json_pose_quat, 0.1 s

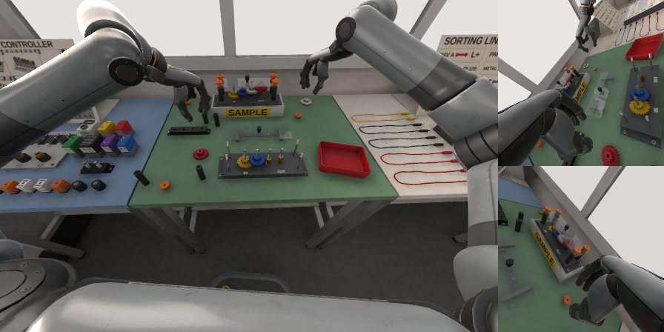R 716 -178 970, -1 0 -100, 85 52 -1, 33, tips 17 22 124, 26 71 125, 6 72 125, -13 40 67. L 527 178 979, 0 0 -100, -83 56 -1, 32, tips 17 -23 124, 26 -71 125, 6 -72 125, -13 -40 67. Base. Camera 125 5 1251, 62 4 -78, 6 -100 0
{"right": {"position": [0.716, -0.178, 0.970], "rotation": [0.003, -0.488, -0.873, 0.003], "gripper": 0.033, "thumb": [0.017, 0.022, 0.124], "index": [0.026, 0.071, 0.125], "middle": [0.006, 0.072, 0.125], "ring": [-0.013, 0.040, 0.067]}, "left": {"position": [0.527, 0.178, 0.979], "rotation": [0.001, -0.471, 0.882, -0.003], "gripper": 0.032, "thumb": [0.017, -0.023, 0.124], "index": [0.026, -0.071, 0.125], "middle": [0.006, -0.072, 0.125], "ring": [-0.013, -0.040, 0.067]}, "base": [0.000, 0.000, 0.000]}

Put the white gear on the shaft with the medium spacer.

{"right": {"position": [0.745, -0.201, 0.941], "rotation": [0.004, -0.534, -0.845, 0.003], "index": [0.025, 0.071, 0.125], "ring": [-0.013, 0.041, 0.067]}, "left": {"position": [0.527, 0.177, 0.979], "index": [0.025, -0.071, 0.125]}}
